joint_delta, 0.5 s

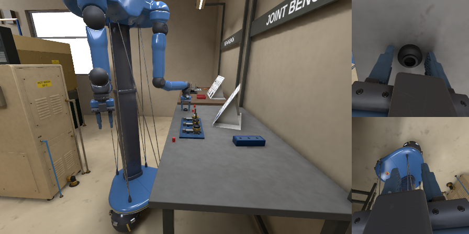R joints 20 -7 118 0 -111 0, 364 -318 148, 0 0 -100, -34 -94 0, 38. L joints 94 -10 97 0 -87 41, 59 501 15, 0 0 -100, 71 71 0, 56. Torso joints 842. Base. Camera 1116 -533 424, -72 62 -31, 65 76 0

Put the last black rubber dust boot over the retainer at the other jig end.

L501500500500500498475 B500500500
